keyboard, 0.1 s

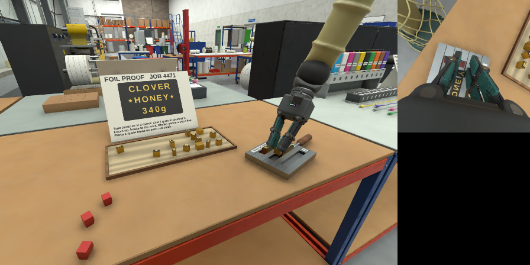R 242 278 503, -42 84 -34, -64 0 77, 20. Base. Camera 1210, 0 43 90, 100 0 0

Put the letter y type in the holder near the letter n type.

> d1 f2 x5
